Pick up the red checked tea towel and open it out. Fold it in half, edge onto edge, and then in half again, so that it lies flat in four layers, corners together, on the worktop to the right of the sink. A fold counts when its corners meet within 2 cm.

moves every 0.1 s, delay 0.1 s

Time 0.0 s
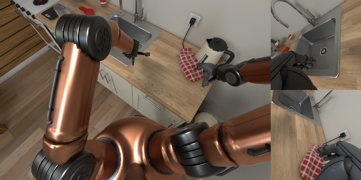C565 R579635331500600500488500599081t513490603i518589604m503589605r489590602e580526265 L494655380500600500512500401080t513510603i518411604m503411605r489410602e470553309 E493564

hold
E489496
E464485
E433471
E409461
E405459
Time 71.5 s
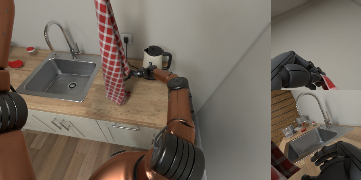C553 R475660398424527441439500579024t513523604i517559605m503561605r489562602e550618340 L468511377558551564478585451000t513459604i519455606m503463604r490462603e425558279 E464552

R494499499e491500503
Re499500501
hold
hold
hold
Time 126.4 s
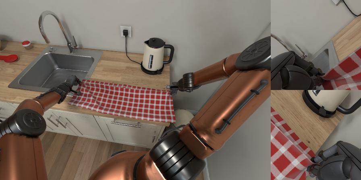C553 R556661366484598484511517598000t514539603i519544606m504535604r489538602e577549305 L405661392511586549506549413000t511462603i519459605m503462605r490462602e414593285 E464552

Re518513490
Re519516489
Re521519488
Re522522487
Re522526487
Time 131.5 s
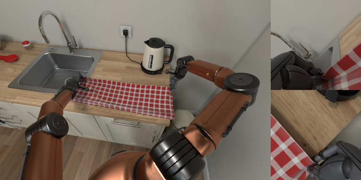C553 R559666378483581443509559580000t514540602i519546606m503537603r489542603e589587315 L407665403500584555514554417000t512461603i519458605m504460605r489458603e424607290 E464552

R512495498502500500500t498467502i498521498m501521500r501516499 L503489503t501533502i499477498m500479501
R516495498506500499500t499483500i499511498m501513498r502508499 L503488502t500518500i498488498m501488499r502493498
R520494496511501499500t500495499i500504499m501506499 L504484500500503501500t500505500i499497499m500495499r501495499
R523492493514502499500t500501500e515482471 L503478498500507502500m500498500
R522490492517502498500e514480468 L503474494500510502500
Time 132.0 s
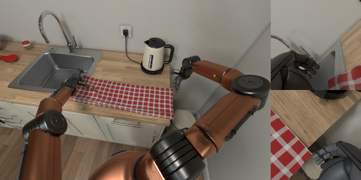C553 R566663377484585451510551585046t512509604i517569605m503567605r489567602e593584309 L408658404500583555512555417045t513490604i518432605m503433605r489434602e424602290 E464552

R518489493518502497500 L504473490500511502500
R514491494518502498500 L504479487499512502500e483476489
R510494495516502498500 L504485485498512501500e487479491
R504497497510501499500 L502493489499508501500
hold
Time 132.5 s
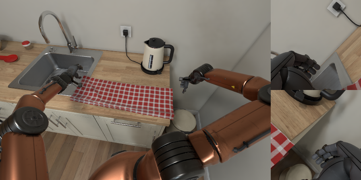C553 R576659374487597481516521597044t512511605i518567605m503568605r489568602e599574293 L410647399508584553493554416043t513488604i518433605m503433605r489433602e416590286 E464552

L500500500499500500500
hold
hold
R502500490509500498500t500505500i500495500m500495500r500495500 L521492486498510501500t500499500r500501500
R503501481518500497500 L542483473496520503500t500494500i500503500m500502500
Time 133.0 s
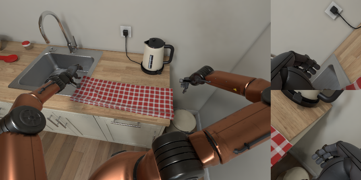C553 R576659374487598484516518597044t512511605i518567605m503568605r489568602e599574292 L411646398509585552491553416043t513488604i518433605m503433605r489433602e415589285 E464552

R502501475520499497500t500505500i500495500r500495500e519525451 L548478470495523504500t500499500i500500501m500501500
R502501476521498498500t500505500i500496500m500496500r500495500 L547480472495523504500i500501500
R502501478521496498500t500504500i500496500m500496500 L545485476495521504500
R500501479520493498500t500501499i500501500m500500501e505545445 L543488479496519505500
R497502478518488499500t501511497i500495499m500497499e499534449 L541491480497517506500
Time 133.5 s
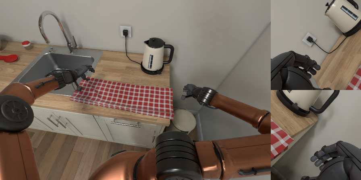C553 R577660363492598520513481597030t512518605i518560605m503561605r489560602e606589265 L435637384521590539455544423040t513487604i518435605m503434605r489434602e419569282 E464552

R495504477517484500500t500501500i500501500m501500500e494530453 L540494481497515506500
R494506478517482500500t501513498i500493499m500496499 L540496482498514506500
R494507479515482500500t502522492i499487496m500492498 L539499483499513507500
R495506481513483499500t500504500i500498500m500499500 L534499486499511506500
R495505483511486500500t499489503i500505502m500502501e495505486 L527500489499509505500
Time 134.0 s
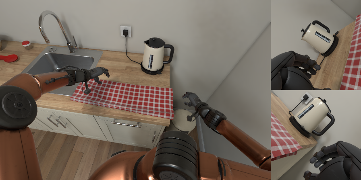C553 R574662352483586547485450586011t513531602i517553604m503557604r489559602e603605241 L457634373520593530430535438040t513487604i518435605m503434605r489434602e429559281 E464552

R496503485510488500500e498497493 L525501490499509504500
R498502486512486500500e499500498 L530500487499510505500
R496505482514482500500e501500503 L536500483499511506500
R495506479515480500500t500498500e503499508 L538499483499512507500
R495505479516480500500e505498514 L537500484499513507500
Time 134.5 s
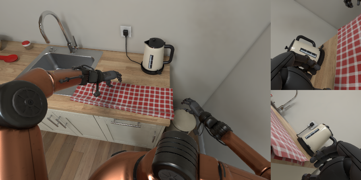C553 R571664344468574559463433564025t512521605i517558606m503558605r489559602e602607237 L474634365515596525416526452040t513487604i518435605m503434605r489434602e438554281 E464552

R495505480516480500500e505502516 L535499485499513507500
R495505480515480500500 L535498484498513507500
R495506479515480500500 L536499484499513507500
R495507480515481500500e502514516 L535501485499512507500
R496505487510487500500 L524502490499508504500
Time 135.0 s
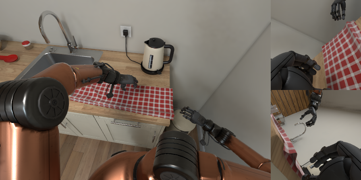C553 R568667332445556562445420524026t512520605i517558606m503558605r489559602e603611244 L494634356507598521404513475040t513487604i518435605m503434605r489434602e452551281 E464552

L509501496
L500500499500501500500
R499499500500500500500
Rr500499500 L498500500t500497500i500503500m500504500r500504500
R497499502 L481501502499493499500t500495500i500505500m500505500r500505500
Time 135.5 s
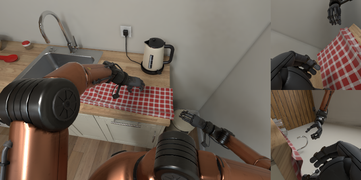C553 R566668329438550560443418510026t512520605i517558606m503558605r489559602e604613247 L500635353505598519402509482040t513487604i518435605m503434605r489434602e457550281 E464552

R493498504 L457503505499485497500m500505500r500505500e472496495
R490497504 L444505505499481496500t500499500i500501500m500501500r500503500e464497494
R490496503 L443506505499481496500t501487497i500507499m500504499
R492497503 L445506505499481497500t500497500i500502500m500501500
R493499503 L446506504499480497500t501485497i499509499m500505499
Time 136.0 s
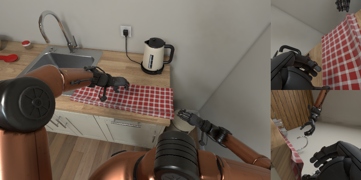C553 R563667331438550560443418510026t512520605i517558606m503558605r489559602e604613247 L478637356505598519411513457029t513481604i518440605m503439605r489439602e443549279 E464552

R492500502 L445504504499480496500t499505501i500498500m500499500
R491500502 L445504504499481496500
R491499501 L447506504499481497500i500495501m500498501
R492499501e501497502 L449509504499481497500
R493499501 L449513504500481497500
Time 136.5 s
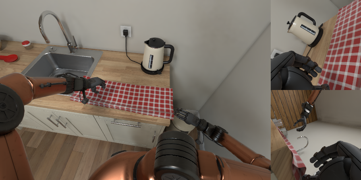C553 R559666332438550560443418510026t512520605i517558606m503558605r489559602e604614247 L451639358505598519431517430025t512479604i518442605m503440605r489439602e429550275 E464552

R492499501 L449517503500481497500e470515495
R492499501 L449519503500481497500e470518496
R492500501 L447520504501481496500e474520497
R492500501 L447521503501481497500e476522497
R492500501 L448521502500481497500e477522496
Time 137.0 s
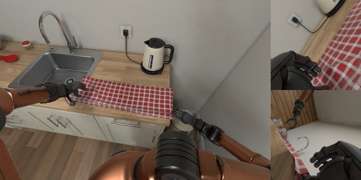C553 R554666333438550561443418510026t512520605i517558606m503558605r489559602e604614248 L419649361504598520466520408028t512481604i517440605m503440605r489439602e415559273 E464552

R495499500 L465514501500487498500e485515497
L487505500
L499499500
hold
hold
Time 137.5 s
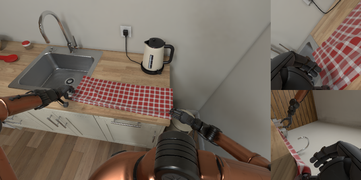C553 R552666333438550560443418510026t512520605i517558606m503558605r489559602e604614248 L404655362503598521484521404028t512481604i517440605m503440605r489440602e408565272 E464552

L500510503497500500500
L501519506493500501500
L502520507493500502500
R500500500 L501517506495500501500
L500515502497500500500
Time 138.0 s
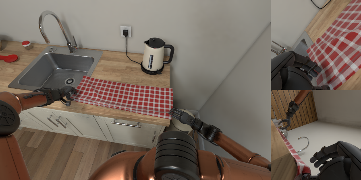C553 R552666333438550560443418510026t512520605i517558606m503558605r489559602e604614248 L405661363502599514483515402028t512481604i517440605m503440605r489440602e414569279 E464552

L500512500
L500507500
hold
hold
hold
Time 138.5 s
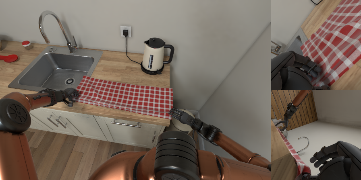C553 R552666333438550560443418510026t512520605i517558606m503558605r489559602e604614248 L405667364502599511484511402028t512481604i517440605m503440605r489440602e416573282 E464552

Rt500505500i500494500m500495500r500494500 Lt501495500i500505500m500506500r500505500
hold
Rt500505500i500494500m500495500r500494500 Li500506500m500506500r500506500
Rt500505500i500494500m500495500r500494500 Lt500496500i500506500m500506500r500506500
Rt500505500i500494500m500495500r500494500 Li500506500m500506500r500506500
Rt500505500i500493500m500495500r500494500 Lt500497501i500506500m500506500r500506500
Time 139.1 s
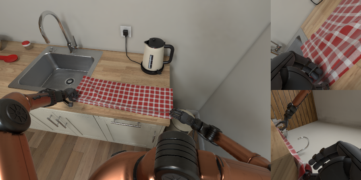C553 R552666333438550560443418510014t512526605i517551606m503552605r489551602e604614248 L405667364502599511484511402016t513476604i517447606m503447606r489446602e416573282 E464552

Rt500505500i500493500m500495500r500494500 Lt500496500i500506499m500506499r500506500
Rt500505500i500493499m500495500r500494500 Lt500495500i500506500m500506500r500506500
Rt500505500i500493498m500495500r500494500 Lt500494500i500506500m500506500r500506500
Rt500506500i500494498m500495500r500494499 Lt500495500i500505500m500505500r500506500
Rt500507499m500495500 Lt500495500i500506498m500506499r500506500
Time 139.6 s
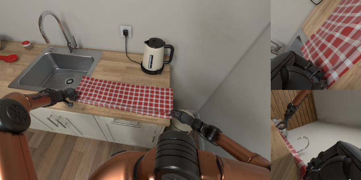C553 R552666333438550560443418510000t512531605i518543606m503545605r489542603e604614248 L405667364502599511484511402002t513470605i517455606m503456606r489455603e416573281 E464552

Rt501504499m500494499 Lt500493499i500505498
Rt502520493i498490496m500495497 Lt500494499i500503499m500503499
Rt505534483i497481491m501491494 Lt502481493i499510496m501507496
Rt507544472i497474486m502488492 Lt504467483i498519491m502511493
Ri497474485 Lt506458473i497525486m502515491
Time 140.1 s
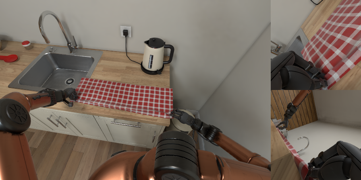C553 R552666333438550560443418510000t511533605i517544606m503541605r489538602e604614248 L405667364502599511483511402000t513469606i518458605m503458607r489461603e416573281 E464552

hold
Rt509540474 Li497524486
L500500500
hold
hold
hold
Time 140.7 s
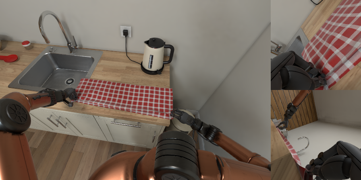C553 R552666333438550560443418510000t510539604i518538604m502542605r489538602e604614248 L405667364502599511483511402000t513467605i518459605m503460606r489461603e416573282 E464552

hold
R500498497 L499497499502500500500
R501495495e501492498 L498495498504500500500
R502494494 L498494498505499499500
R501495494 L498493498504500499500
R502496494i497481488 L497493499504500499500
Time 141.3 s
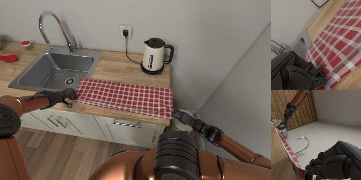C553 R552665331438550560443418510000t510539604i518537604m502543605r489538602e604612247 L404665364503599516484517403000t513467605i518459605m503460606r489461603e411572278 E464552

R502497494 L498493500504500499500
R501498496 L498496499503500500500
L499498499
hold
hold
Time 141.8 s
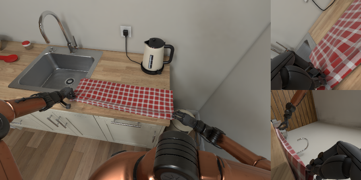C553 R553663329438550560443418510000t510540604i518538604m502543606r489538602e604610245 L403663363503598521484521404000t513467605i518459605m503460606r489461603e406572275 E464552

hold
hold
R500501499501500500500 L500502499505500499500
R500502499502500499500 L501504498511500498500
R499503499503500499500 L499504497514500497500
R500504500504500499500 L500504498516500498500
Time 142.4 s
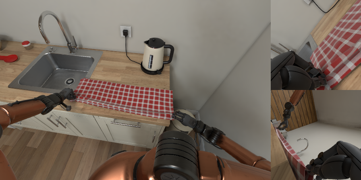C553 R553664329438550561443418509000t510540604i518538604m502543606r489538602e603611245 L404664363505596529485529406000t513467605i518459605m503460606r489461603e400576271 E464552

R501504500504500500500e500504502 L501506499517500498500
R501503499503500500500e501501504 L500506499517500498500
R500504498503500499500t509536475e501500504 L498506498517500498500
R500505498503500499500e500503504 L499506498517500497500
R501504499503500500500e500503503 L500505498514500497500
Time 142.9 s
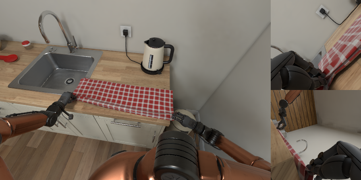C553 R553666328439546564442419503000t510540604i518538604m502543606r489538602e604613246 L404666363509582557486557419000t513467605i518460605m503460606r489461603e396585269 E464552

hold
hold
R500500500500500499500
hold
hold
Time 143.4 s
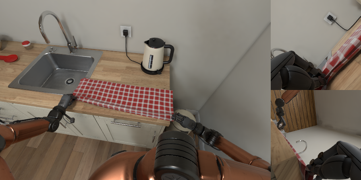C553 R553667328439545565442419501000t510540604i518538604m502543606r489538602e603614247 L404667363511574566488567427000t513466605i518460605m503460606r489461603e394591268 E464552

hold
R501499499t508533478i497482489m503488493r500501501 L500498500t506463477i497521488m501511493r500499500
R502499499t505516491i499495497m502497497r500508501 L500495500t503480490i499507496m500501497r499493500
R505499499t503493499i501513502m501508499r499515501 L500493499t501503498i500490500m500487499r499485501
R508499499t503482501i501516502m502512500r499516500 L500491498t500514500i500483500m500483500r500484500
R514498498497500501500t503479502i499519501m501511500r501511500 L500489497t500517501i499482500m501483500r501490499
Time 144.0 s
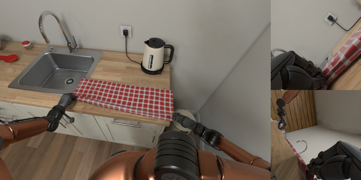C553 R554667328439545565441419501000t510540603i518540604m502546606r489545603e604613246 L404665363511574566488567427000t513466604i519456605m503456605r489455603e394589267 E464552

R519499498494500501500t503482501i499514499m501508500r501506499 L500487496500501500500t500513501i499488500m500490500r501492499
R521500504493500501500t501494500i499505499m500503499 L501481497496506501500t500505500i499496500m500497500
R522500513494500501500t500499500e504494516 L503475499491512502500t500501500
R521500527t500502500i500498501m500499500r500501500e504502525 L505473500487516504500t500499500i500501500
R517501540499500500500e503508533 L507474500486517505500
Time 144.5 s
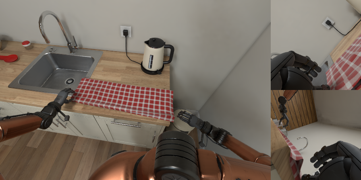C553 R564667330438550561443418509025t513520604i517558605m503557605r489557602e605609250 L404656361516578560480562424028t513481604i517440605m503441605r490441602e394579265 E464552

R513500548e502511540 L507478500487515505500
R511499550 L506485500489513505500
R509499551 L503492499493508503500
R508500550
R506500547
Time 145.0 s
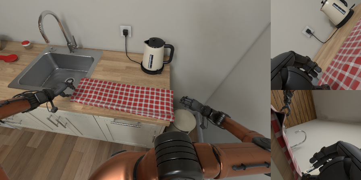C553 R572667355438550560443418509023t513521604i517557606m503557605r490557602e605615271 L407646360520590538456543421026t513480604i517441605m503441605r490441602e403567269 E464552

R504501542e489510538
R501501529e491506527
R499501516
hold
R500499501
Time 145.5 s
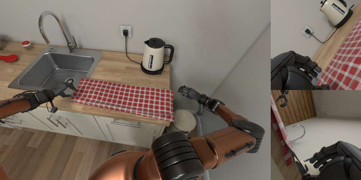C553 R574668374438550560443418509023t513521604i517557606m503557605r490557602e601621288 L408647360520591537456542421026t513480604i517441605m503441605r490441602e403568269 E464552

hold
hold
R490501501
R481502502
R479501502
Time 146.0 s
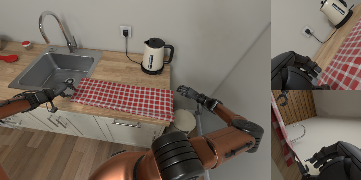C553 R571668375438550560443418509023t513521604i517557606m503557605r490557602e601621288 L407647360520591537456543421026t513480604i517441605m503441605r490441602e403568269 E464552

R482500502 L500500500
R485500502
R487500501e500498502
R488500501e500497502
R488500501
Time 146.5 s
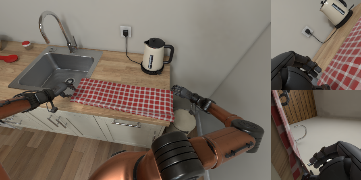C553 R562669376438550561443419510023t513521604i517557606m503557605r490557602e601621288 L408647360520591537456543421026t513480604i517441605m503441605r490441602e403568269 E464552

R493500501
hold
hold
Rt499504500i500494500m500495500r500496500
hold
Rt500504500i500493500m500495500r500495500
